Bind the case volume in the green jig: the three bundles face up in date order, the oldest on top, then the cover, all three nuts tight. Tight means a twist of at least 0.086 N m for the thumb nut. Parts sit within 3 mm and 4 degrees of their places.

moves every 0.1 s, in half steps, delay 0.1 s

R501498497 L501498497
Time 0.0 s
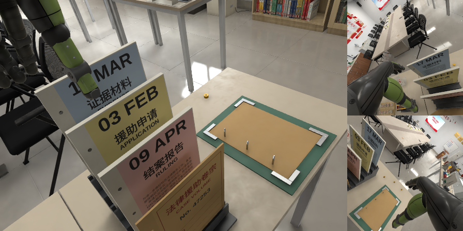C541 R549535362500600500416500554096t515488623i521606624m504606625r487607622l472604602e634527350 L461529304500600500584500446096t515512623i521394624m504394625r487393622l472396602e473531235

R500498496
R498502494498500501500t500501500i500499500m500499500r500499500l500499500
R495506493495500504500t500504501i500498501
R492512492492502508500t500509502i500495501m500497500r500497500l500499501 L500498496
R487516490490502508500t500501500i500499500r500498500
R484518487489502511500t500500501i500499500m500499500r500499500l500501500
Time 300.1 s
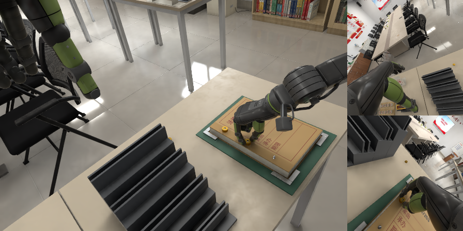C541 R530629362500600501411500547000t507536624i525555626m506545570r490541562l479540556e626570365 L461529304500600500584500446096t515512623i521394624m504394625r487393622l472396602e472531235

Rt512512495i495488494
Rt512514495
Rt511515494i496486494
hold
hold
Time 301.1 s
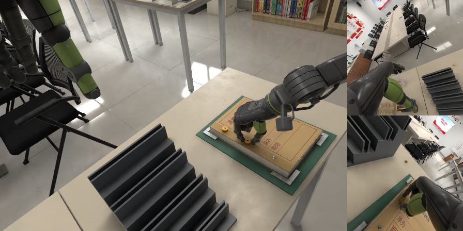C541 R530629362500600501411500546009t516530624i515563626m506545570r490541562l479540556e626570365 L461529304500600500584500446096t515512623i521394624m504394625r487393622l472396602e472531235

Rt487504500i511497500
Rt488506500i511494500
Rt495508500i505492499
Rt504511499i498489498
Rt511514498i494485496
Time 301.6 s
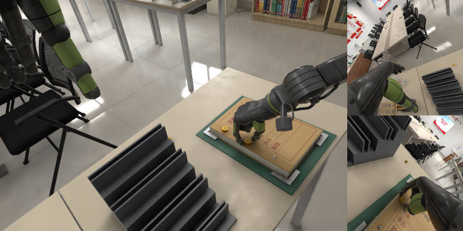C541 R530629362500600501411500547001t503535624i528557625m506545570r490541563l479540556e626570365 L461529304500600500584500446096t515512623i521394624m504394625r487393622l472396602e472531235

Rt513509498i494489496
Rt512509498
Rt512509498
Rt512511497i496489495
Rt512512496i496488495
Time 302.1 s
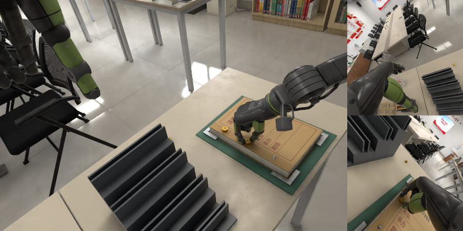C541 R530629362500600501411500547000t507536624i524556626m506545570r490541563l479540556e626570365 L461529304500600500584500446096t515512623i521394624m504394625r487393622l472396602e472531235

Rt512513495i496487494
Rt512514495i496486494
hold
Rt511516495
R501498497t506500500i499501500
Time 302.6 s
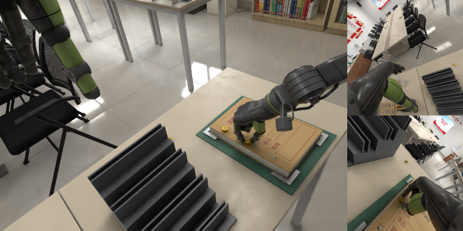C541 R530629362500600501411500546003t511533624i516558626m506545570r490541563l479540556e626570365 L461529304500600500584500446096t515512623i521394624m504394625r487393622l472396602e472531235

Rt505498499i499503500
Rt505496499i499505500
Rt500495500i500505500
Rt494497500i505502500
Rt488502500i510498500
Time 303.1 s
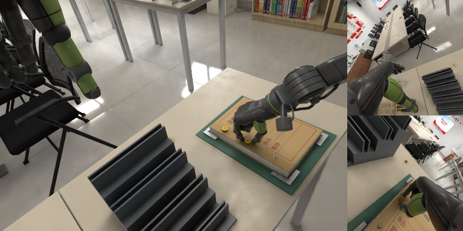C541 R530629362500600501412500547010t516529624i516563626m507545570r490541563l479540556e626570365 L461529304500600500584500446096t515512623i521394624m504394625r487393622l472396602e472531235

Rt487506500i512495500
Rt492507500i508494500
Rt501510500i501491499
Rt509513498i495487496
Rt512514497i493485495
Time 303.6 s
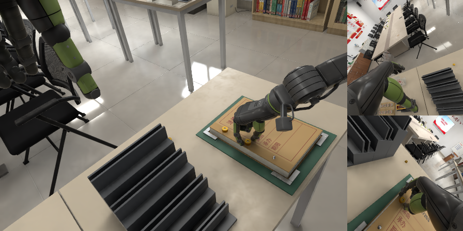C541 R530630362500600501411500547000t504537624i527555626m506545570r490541563l478540556e626570365 L461529304500600500584500446096t515512623i521394624m504394625r487393622l472396602e472531235

Rt512508498i494490496
Rt512508498
Rt513509498
Rt512511497
Rt512512496i496488495
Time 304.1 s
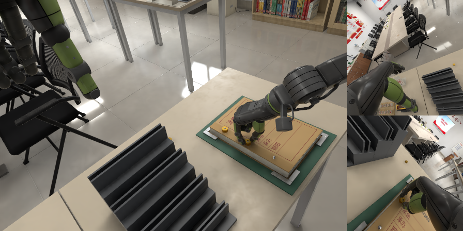C541 R530629362500600501411500546000t507536624i523556626m506545570r490541563l479540556e626570365 L461529304500600500584500446096t515512623i521394624m504394625r487393622l472396602e472531235

Rt513513495i496487494
Rt513514495
Ri499486494
Ri500487495
R501498497t505497500i497504500
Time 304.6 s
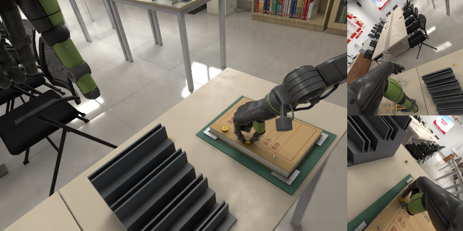C541 R530630362500600501411500546001t511535624i518557625m506545570r490541563l479540556e626570365 L461529304500600500584500446096t515512623i521394624m504394625r487393622l472396602e472531235

R501498497500500500500t505494500i497507500
Rt504494500
Rt497496500i503504500
Rt491500500i508500500
Rt488504500i512496500
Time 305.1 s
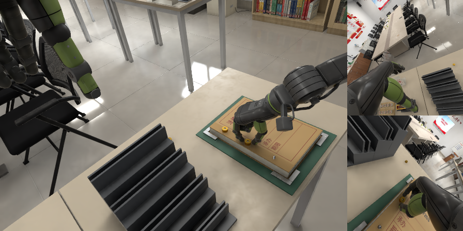C541 R530630362500600501411500546010t512529624i519563625m506545570r490541563l479540556e626570365 L461529304500600500584500446096t515512623i521394624m504394625r487393622l472396602e472531235

Rt489506500i510494500
Rt497508500i504492500
Rt506512499i497488498
Rt511515497i493485495
Rt513509499i494489496
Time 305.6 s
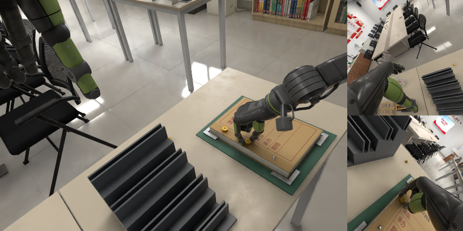C541 R530630362500600501411500546000t505538624i526555626m506545570r490541563l479540556e626570365 L461529304500600500584500446096t515512623i521394624m504394625r487393622l472396602e472531235

Rt512508498
hold
Rt511509497i497490496
Rt511510496i496490495
Ri495489495
Rt512511496
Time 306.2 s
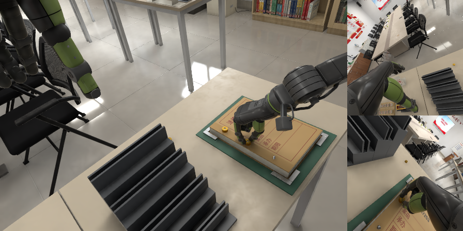C541 R530630362500600501411500546000t508539623i521555626m506545570r490541563l479540556e626570365 L461529304500600500584500446096t515512623i521394624m504394625r487393622l472396602e472531235

Rt512511496
hold
Rt507492502i499503501
Rt506489502i499506501
Rt505488502i498507500
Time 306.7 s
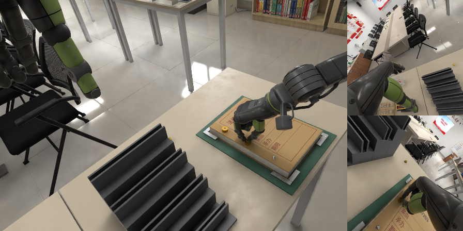C541 R530629362500600501411500546000t511540622i517557626m506545570r490541563l479540556e626570365 L461529305500600500584500446096t515512623i521394624m504394625r487393622l472396602e472531235

Rt502489502i501505500
Rt495493502i506502500
Rt490501500i511498500
Rt487506500i511495500
Rt493507499i506493499
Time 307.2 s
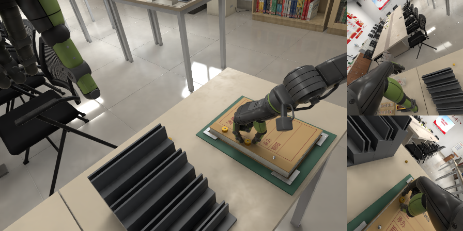C541 R530630362500600501411500546008t507530624i524562626m506545570r490541563l478540556e626570365 L461529304500600500584500446096t515512623i521394624m504394625r487393622l472396602e472531235

Rt502510499i499490498
Rt510513498i494486496
Rt512514498i494485495
Rt512507499i496490497
Rt512507498i496490496
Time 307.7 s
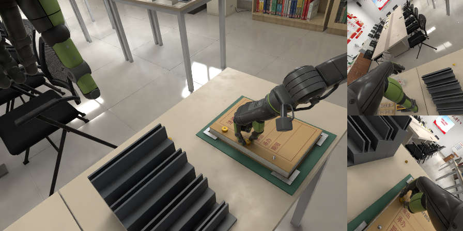C541 R530630362500600501411500546000t506539623i525554625m506545570r490541563l479540556e626570365 L461529304500600500584500446096t515512623i521394624m504394625r487393622l472396602e472531235

Ri495490495
Rt512509497
Rt512509496i496488494
Rt512510496i496488495
hold
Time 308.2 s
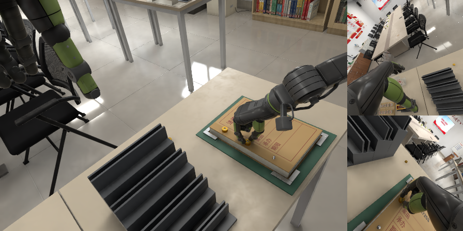C541 R530630362500600501411500546000t507539623i521556625m506545570r490541563l479540556e626570365 L461529304500600500584500446096t515512623i521394624m504394625r487393622l472396602e472531235

Rt512511496
hold
Rt506503499i500491497
Rt506494501i499501499
Rt506487502i499507500
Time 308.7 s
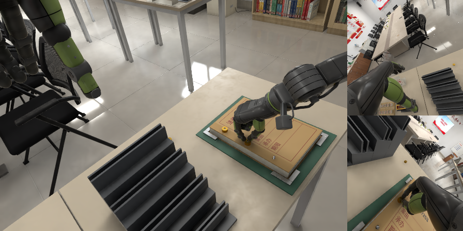C541 R530629362500600501411500546000t511541622i516557625m506545570r490541563l479540556e626570365 L461529305500600500584500446096t515512623i521394624m504394625r487393622l472396602e472531235

hold
Rt504489503
hold
Rt500498501
hold
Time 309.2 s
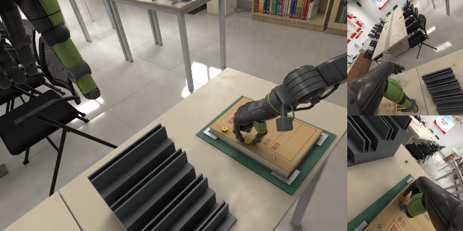C541 R530630362500600501411500546011t516528624i516563625m507545570r490541563l478540556e626570365 L461529304500600500584500446096t515512623i521394624m504394625r487393622l472396602e472531235

Rt500501500m500499502r500500501l500500502
Rt499501500i499501500m500499504r500499503l501499503
Rm499499504r500499503l501499503
hold
hold
hold
